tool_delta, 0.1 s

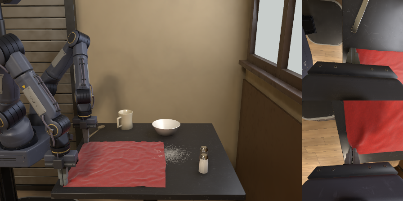R -330 611 980, 0 100 0, 100 0 -2, 2. L -323 611 1352, 0 100 0, 100 0 -2, 0. Camera 1365, 0 29 96, 100 1 0

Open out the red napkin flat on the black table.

R500500494500500500498 L500500494
